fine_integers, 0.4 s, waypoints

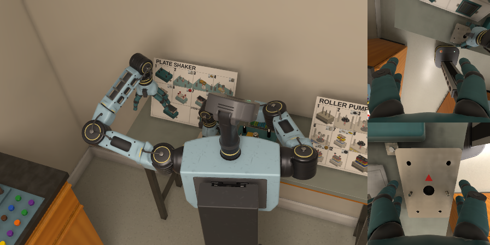R 427 125 40, -1 0 -100, -96 26 1, 112, tips 19 -66 131, 19 66 131, -19 66 131, -19 -66 131. L 379 347 344, 0 0 -100, 0 -100 0, 112, tips 19 66 131, 19 -66 131, -19 -66 131, -19 66 131. Base. Camera -830 -96 1638, 64 17 -75, 12 -99 -12
42706,12479,4025,19022,-24895,-18,11170,1877,-6596,13084,1857,6555,13093,-1857,6604,13117,-1857,-6609,13110,37898,34732,34449,31407,2,-28,11170,1856,6611,13104,1857,-6612,13102,-1857,-6612,13102,-1857,6614,13101,0,0,0

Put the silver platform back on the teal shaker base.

42677,12499,3640,19032,-24919,-11,11090,1876,-5994,13086,1857,5972,13087,-1857,6000,13120,-1857,-6005,13113,37891,34716,34453,31404,2,-35,11170,1856,6611,13104,1857,-6612,13102,-1857,-6612,13102,-1857,6614,13101,2,-21,-1
